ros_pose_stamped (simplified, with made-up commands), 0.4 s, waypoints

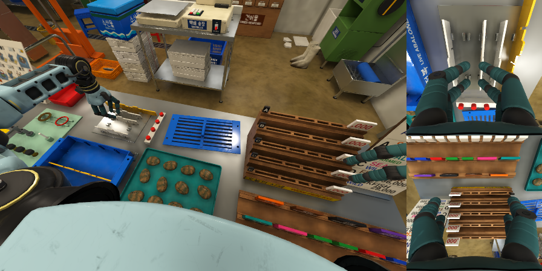R 284 -312 313, 0 0 -100, 0 100 0, 112, tips 19 -66 131, 19 66 131, -19 66 131, -19 -66 131. L 432 538 93, -2 -1 -100, 100 0 -2, 14, tips 19 15 131, 19 -15 131, -19 -15 131, -19 15 131. Base. Camera 125 18 569, 52 14 -84, 25 -97 0
right_pose: {position: {x: 0.2835, y: -0.3118, z: 0.3126}, orientation: {x: 0.000, y: -1.000, z: 0.001, w: 0.000}}
right_gripper: {position: 0.1117}
right_thumb: {thumb_x: 0.0186, thumb_y: -0.0659, thumb_z: 0.1311}
right_index: {index_x: 0.0186, index_y: 0.0657, index_z: 0.1312}
right_middle: {middle_x: -0.0186, middle_y: 0.0657, middle_z: 0.1312}
right_ring: {ring_x: -0.0186, ring_y: -0.0657, ring_z: 0.1312}
left_pose: {position: {x: 0.4323, y: 0.5379, z: 0.0935}, orientation: {x: -0.708, y: -0.706, z: 0.010, w: 0.002}}
left_gripper: {position: 0.0137}
left_thumb: {thumb_x: 0.0186, thumb_y: 0.0152, thumb_z: 0.1309}
left_index: {index_x: 0.0186, index_y: -0.0148, index_z: 0.1313}
left_middle: {middle_x: -0.0186, middle_y: -0.0148, middle_z: 0.1311}
left_ring: {ring_x: -0.0186, ring_y: 0.0152, ring_z: 0.1311}
base: {forward: 0.0000, left: 0.0000, turn_left: 0.000}

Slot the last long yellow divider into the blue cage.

right_pose: {position: {x: 0.2834, y: -0.3121, z: 0.3125}, orientation: {x: 0.000, y: -1.000, z: 0.000, w: 0.000}}
right_thumb: {thumb_x: 0.0186, thumb_y: -0.0658, thumb_z: 0.1312}
left_pose: {position: {x: 0.5327, y: 0.5375, z: 0.0917}, orientation: {x: -0.709, y: -0.705, z: 0.002, w: 0.001}}
left_gripper: {position: 0.0136}
left_thumb: {thumb_x: 0.0186, thumb_y: 0.0147, thumb_z: 0.1309}
left_middle: {middle_x: -0.0186, middle_y: -0.0141, middle_z: 0.1311}
left_ring: {ring_x: -0.0186, ring_y: 0.0145, ring_z: 0.1311}
base: {forward: 0.0001, left: -0.0001, turn_left: 0.000}
